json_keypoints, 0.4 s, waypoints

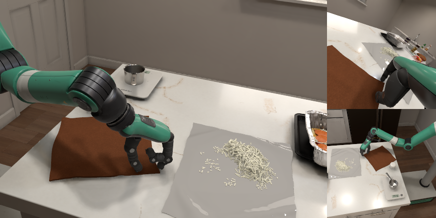R 745 -143 22, 2 0 -100, 87 49 2, 21, tips 22 29 152, 22 87 155, 9 55 93. Camera 904 -684 544, -21 82 -53, 96 29 7
{"arm": {"points": [743.4, -143.2, 141.8, 727.3, -152.9, 21.5, 763.2, -132.8, 22.1], "thumb": [21.7, 29.2, 152.4], "index": [22.4, 86.9, 154.5], "middle": [8.7, 54.6, 92.6]}}

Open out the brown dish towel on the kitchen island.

{"arm": {"points": [733.6, -148.1, 139.3, 722.9, -154.5, 18.7, 753.3, -137.5, 20.1], "thumb": [21.4, 32.9, 153.3], "index": [22.6, 80.4, 154.6], "middle": [8.7, 54.6, 91.9]}}
